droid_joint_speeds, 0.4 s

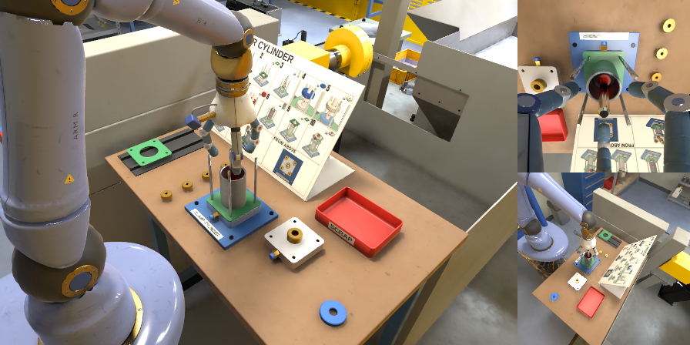R joints -1 8 9 113 -1 59 -44, 435 61 167, 0 0 -100, 58 81 0, 70, tips 0 -43 147, 37 21 146, -37 22 146. Torso joints 514. Base. Camera 1 -407 646, 57 52 -64, 69 -72 3

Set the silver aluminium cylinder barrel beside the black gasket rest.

[0.00, 0.03, 0.00, 0.05, -0.01, -0.08, 0.01, 0.51, 0.000, 0.000, 0.000, 0.000, 0.000, 0.000, 0.000, 0.000, 0.000, 0.000, 0.000, 0.000, 0.000]
